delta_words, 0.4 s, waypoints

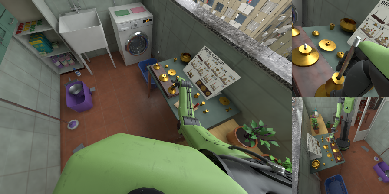R 258 712 507, -22 95 20, 52 -5 85, 40, tips 15 19 124, 24 74 125, 6 74 125, -10 40 65. Base. Camera 884, 0 88 48, 100 0 0

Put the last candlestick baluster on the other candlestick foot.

R right 26 up 33 near 15 tipaway 3 cw 3 tipright 1 open 2t500499500i500501500m500501500r500500501 B500500500
